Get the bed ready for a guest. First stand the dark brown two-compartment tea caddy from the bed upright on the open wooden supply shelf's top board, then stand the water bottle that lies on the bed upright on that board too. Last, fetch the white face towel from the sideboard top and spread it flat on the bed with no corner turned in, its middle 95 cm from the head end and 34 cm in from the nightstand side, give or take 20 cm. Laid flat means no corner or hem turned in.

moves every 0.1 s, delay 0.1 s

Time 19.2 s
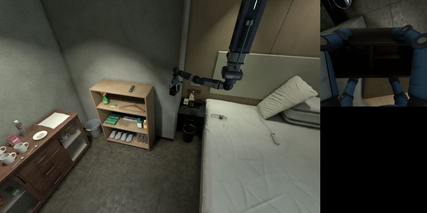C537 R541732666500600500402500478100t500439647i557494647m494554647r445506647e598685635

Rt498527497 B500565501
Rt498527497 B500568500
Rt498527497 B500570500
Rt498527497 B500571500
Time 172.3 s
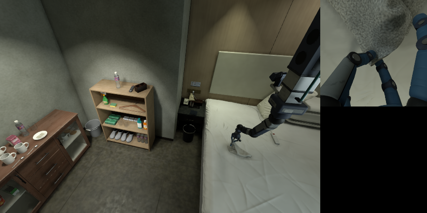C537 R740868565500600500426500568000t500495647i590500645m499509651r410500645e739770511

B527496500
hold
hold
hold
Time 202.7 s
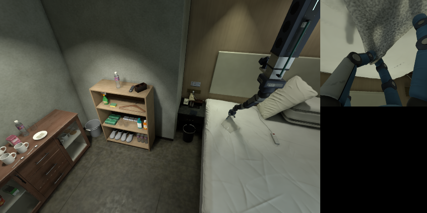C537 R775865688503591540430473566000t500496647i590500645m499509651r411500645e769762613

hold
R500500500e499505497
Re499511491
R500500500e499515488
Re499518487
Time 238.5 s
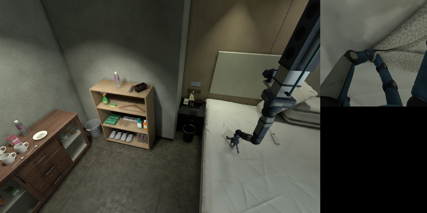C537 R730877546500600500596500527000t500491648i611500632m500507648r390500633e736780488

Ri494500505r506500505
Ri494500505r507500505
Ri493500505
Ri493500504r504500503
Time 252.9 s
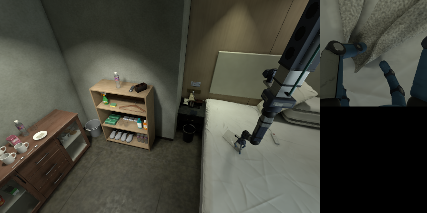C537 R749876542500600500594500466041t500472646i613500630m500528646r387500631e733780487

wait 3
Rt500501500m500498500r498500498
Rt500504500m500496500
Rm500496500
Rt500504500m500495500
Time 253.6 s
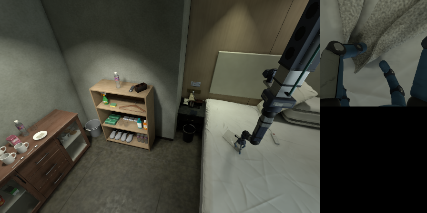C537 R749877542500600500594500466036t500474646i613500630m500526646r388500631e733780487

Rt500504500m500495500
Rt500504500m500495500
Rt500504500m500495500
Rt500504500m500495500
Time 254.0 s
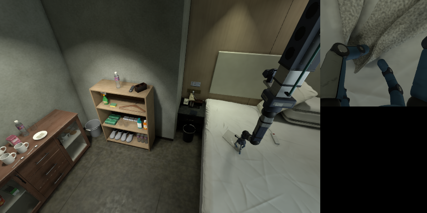C537 R749877542500600500594500466026t500479646i613500630m500521647r388500632e733780487

Rt500504500m500495500
Rt500504500m500495500
Rt500504500m500495500
Rt500504500m500495500
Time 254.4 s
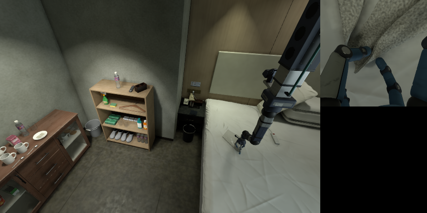C537 R749877542500600500594500466016t500484646i613500630m500515647r388500632e733780487

R500501500t500504501m500495500
Rt500504501m500495500
R500501500t500505500m500494500
Rt500506500m500494500
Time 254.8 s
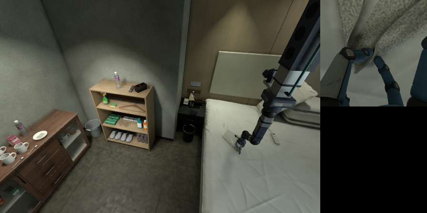C537 R749877542500600500594500466005t500489647i613500630m500510647r388500632e733780487

R500502500t500506500m500494500
Rt500507499m500493501
R500502499t500509495i501500499m500488493r498500498
Rt500521487i498500501m501472481r501500500
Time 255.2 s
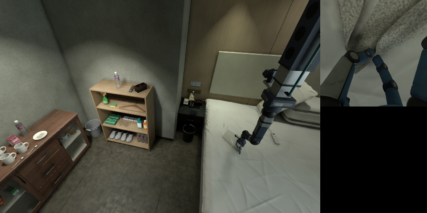C537 R750876543500600500594500466000t500490649i613500630m499507649r388500632e733780487

R499502499t500531478i495500504m501461466r504500503
Rt500532477i493500505m501458464r506500504
Ri495500504r505500503
R500501500i497500502r503500502
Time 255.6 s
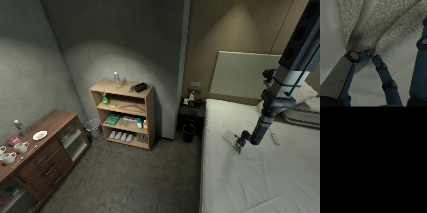C537 R749877542500600500594500466000t500493648i604500638m499506648r397500638e733780487

Ri499500501m501460465
Ri499500501r499500499
Ri498500501
hold
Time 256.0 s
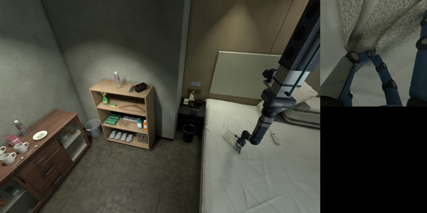C537 R749877542500600500594500466000t500494647i602500639m499506648r402500642e733780487

Rt500529479
R501498501500501500500
R504495500500502500500
R506492500500503501500i505500497
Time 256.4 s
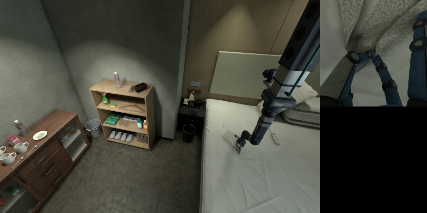C537 R750876543501600500594499465000t500494647i596500643m499506648r404500643e733780487

R506491500500503501500r495500497
R505493501500503500500
R502497500
R500499500
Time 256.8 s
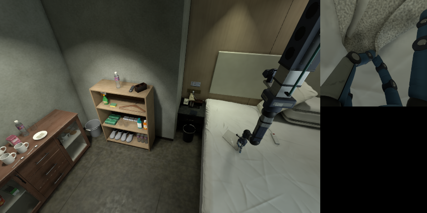C537 R752873542500600500592500461000t500494647i600500641m499506648r401500641e732780486

hold
Rm501459464
hold
hold
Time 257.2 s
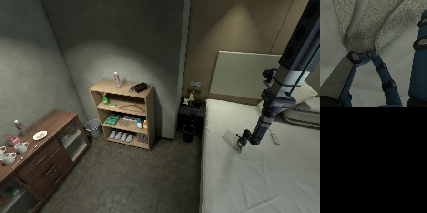C537 R752873542500600500592500461000t500494647i600500640m499506648r399500640e733780486

hold
hold
hold
hold
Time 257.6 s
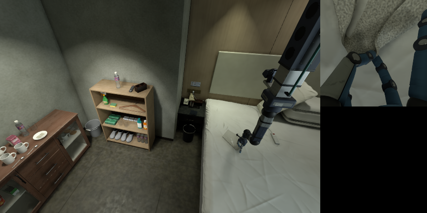C537 R752873542500600500592500461000t500495647i600500640m498507648r399500640e733780486

hold
hold
hold
Rt500526480
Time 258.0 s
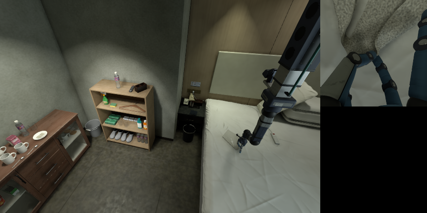C537 R752873542500600500592500461000t500498646i601500640m498509649r399500640e733780486

hold
Rm502456462
hold
hold
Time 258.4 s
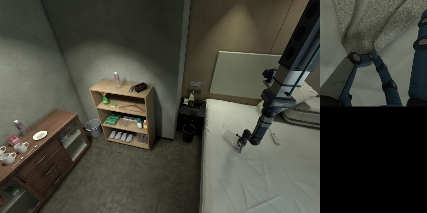C537 R752873542500600500592500461000t500498645i601500640m498509650r399500640e733780486

hold
hold
hold
hold
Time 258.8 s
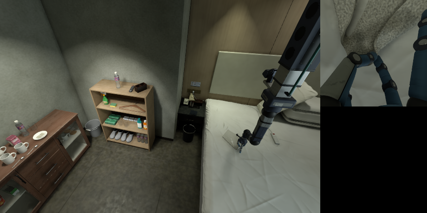C537 R752873542500600500592500461000t500499645i601500640m498509650r399500640e733780486

hold
hold
hold
hold
hold
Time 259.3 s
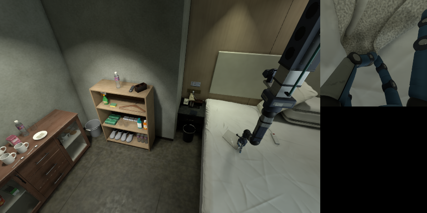C537 R752873542500600500592500461000t500498645i601500640m498509650r399500640e733780486

hold
hold
hold
hold
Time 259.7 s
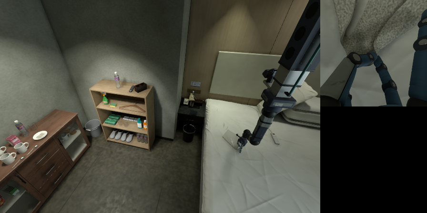C537 R752873542500600500592500461000t500498645i601500640m498509650r399500640e733780486

hold
hold
hold
hold
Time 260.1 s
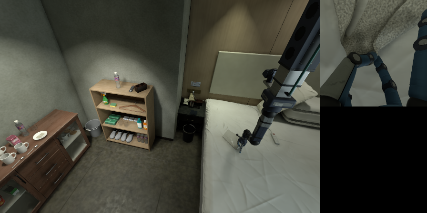C537 R752873542500600500592500461000t500498645i601500640m498509650r399500640e733780486

hold
hold
hold
hold
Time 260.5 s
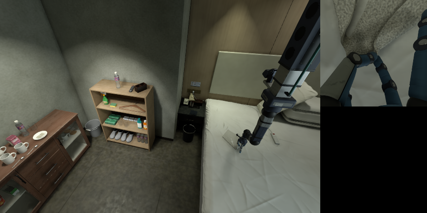C537 R752873542500600500592500461000t500499645i601500640m497509650r399500640e733780486

hold
hold
R505501501500503500500
R510503503500506500500t500523482
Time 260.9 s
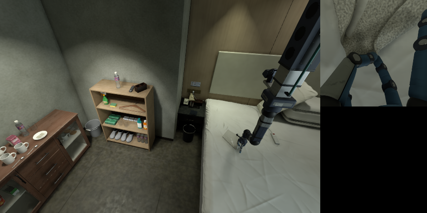C537 R753873542500600500592500460000t500499645i601500640m497509650r399500640e733780487

R514503505500508500500
R514503504500508500500
R513503502500508500500
R511502502500507500500
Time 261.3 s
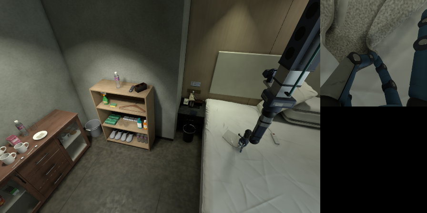C537 R759874544500600500586500449000t500499645i601500640m497509650r399500640e734780491

R507501501
hold
R500500500500500499500
hold
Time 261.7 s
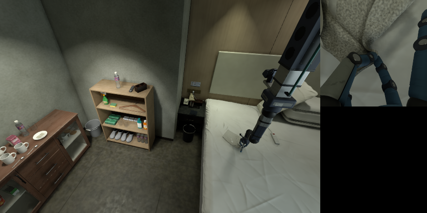C537 R760875544500600500584500446000t500499645i601500640m497509650r399500640e734780492

hold
hold
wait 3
R500501500
R500503500
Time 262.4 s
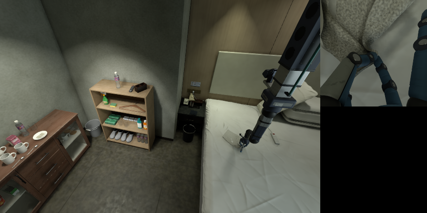C537 R760875544500600500584500446000t500499645i601500640m497509650r399500640e734780492

R500504500
R500503500
hold
hold
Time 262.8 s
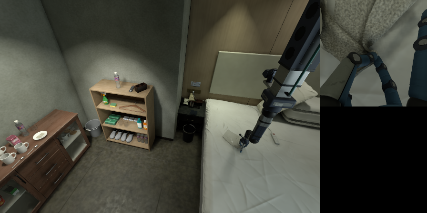C537 R760876544500600500584500446000t500499645i601500640m497509650r399500640e734780492

Rm503456462
Rt500512489i504500497m503469475r496500497
Rt500490498i508500494m503496491r492500494
Rt500480501m503518497
Rt500474503i513500489m503521498r487500489
Rt500477504m502521501
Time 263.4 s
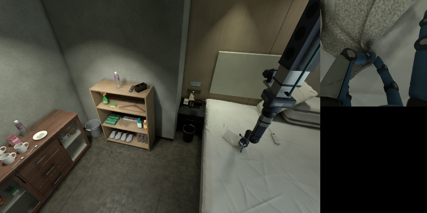C537 R760876544500600500584500446014t500485644i605500637m500515645r395500637e734780492

Rt500490502m500510501
Rt500498501i507500494m500503501r493500494
Rt500502500m500499501r496500496
Ri504500496m500499500r496500496
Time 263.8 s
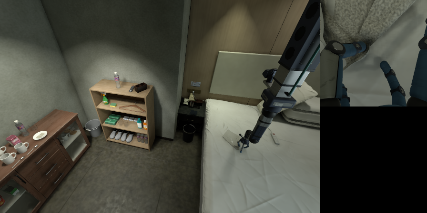C537 R760876544500600500584500446043t500471647i612500632m500529647r387500631e734780492

R500498501i501500499r499500499
R500492501500496500500
R500486500500492500500
R501482500500487500500
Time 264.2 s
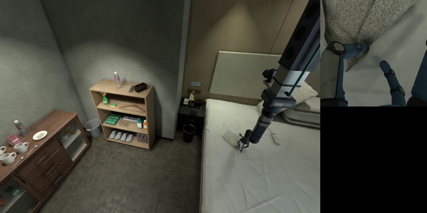C537 R760874545500600500586500450041t500472647i614500629m500528646r385500629e734780491

R501481502500482500500
R502486504500478500500
R503493505500477500500
R504496505500477500500
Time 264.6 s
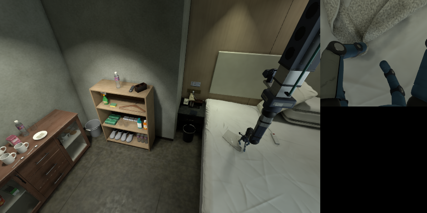C537 R761867546500600500597500477041t500472647i614500629m500528646r385500629e733780490

R503496505500476500500
R503496505499476500500
R503496505499477500500
R503496505500478500500
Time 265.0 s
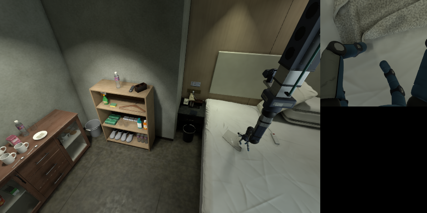C537 R762865548500600500599500513041t500472647i614500629m500528646r385500629e734780492

R503496504500479500500
R503497503500483500500
R502498502500489500500
R500499501500495500500
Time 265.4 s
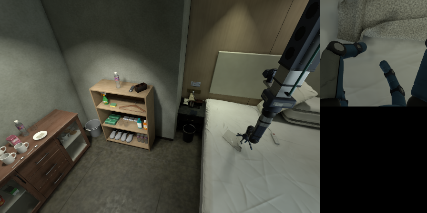C537 R764863549500600500592500540041t500472647i614500629m500528646r385500629e734780493

R500499501500498500500
hold
hold
R494506498
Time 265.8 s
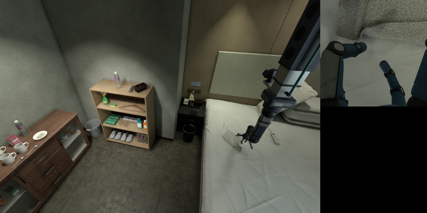C537 R764863550500600500590500543041t500472647i614500629m500528646r385500629e735780493

R487511496
R483515494
R483517494
R488519496
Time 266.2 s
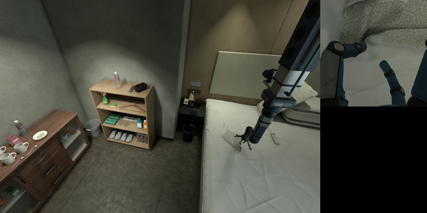C537 R758868548500600500590500543041t500472647i614500629m500528646r385500629e734780491

R495519498
R502514502
R505509505
R508505507
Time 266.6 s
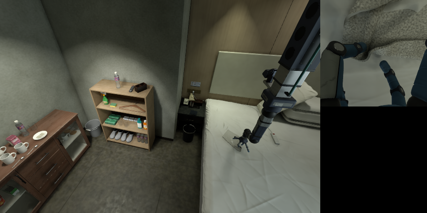C537 R757875548500600500590500543041t500472647i614500629m500528646r385500629e735780494

R509502508
R509500509
R508500510
R507500511
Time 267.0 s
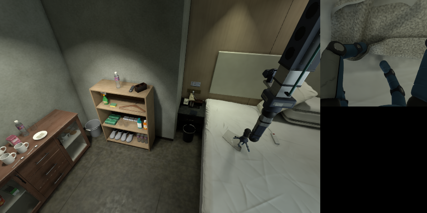C537 R760876551500600500590500543041t500472647i614500629m500528646r385500629e737780499

R507500511
R506500511
R506500511
R506500511
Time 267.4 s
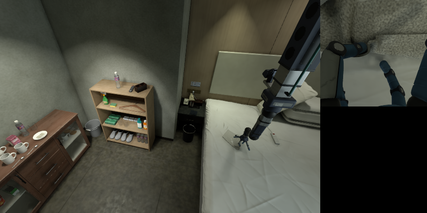C537 R763877556500600500590500543041t500472647i614500629m500528646r385500629e740779505

R507500511
R506500511
R506499511
R506499510
